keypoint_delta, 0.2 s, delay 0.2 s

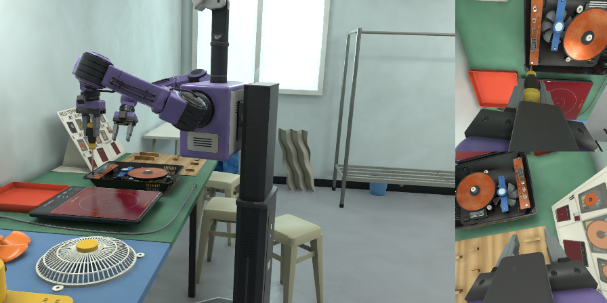R -468 369 1843, -7 82 -57, -99 0 11, 54. L -497 291 1529, -1 100 0, 97 1 -25, 29. Base. Camera 510, 1 22 98, 100 -4 0

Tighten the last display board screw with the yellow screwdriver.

R500500500 L501500500469500525535500472 B500500500
